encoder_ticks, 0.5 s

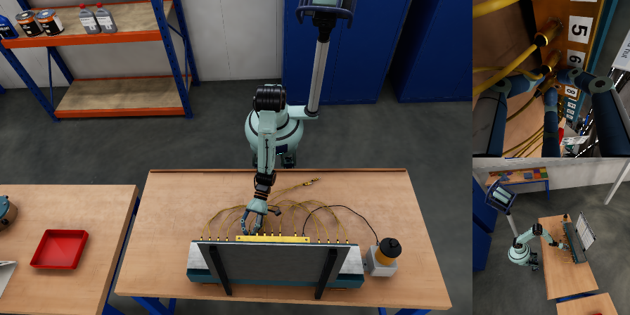R joints 5 36 118 15 -46 22, 621 -110 62, 86 -27 -44, 24 -54 81, 19, tips 0 -18 147, 14 8 146, -16 8 147. Torso joints 280. Base. Camera 1204 -18 1310, -62 -11 -78, -6 99 -10
2109,2463,3385,2220,1525,2296,19,0,-18,147,14,8,146,-16,8,147,280,0,0,2048

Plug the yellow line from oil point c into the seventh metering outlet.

2174,2537,3451,2021,1252,2399,18,0,-17,147,15,9,146,-15,8,147,280,0,0,2048
